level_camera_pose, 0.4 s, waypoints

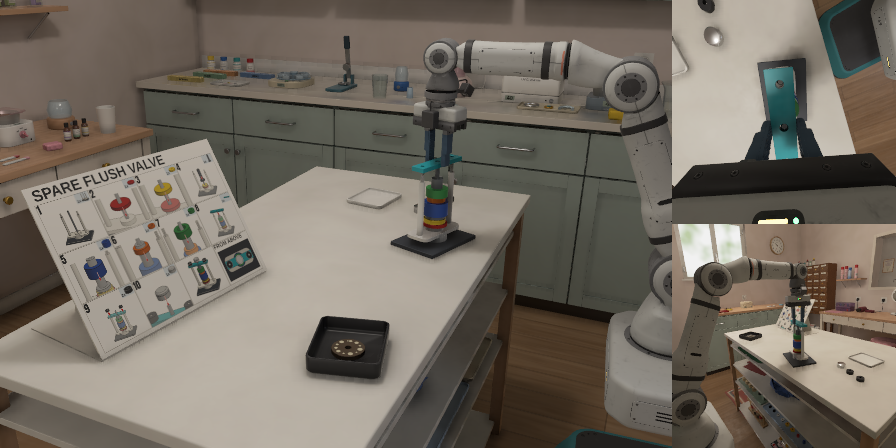R 226 397 1452, 0 100 1, 71 0 -70, 31. Base. Camera 597, 0 35 93, 100 0 0
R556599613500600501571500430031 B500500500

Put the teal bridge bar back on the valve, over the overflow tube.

R556601613500600500571500430000 B500500499
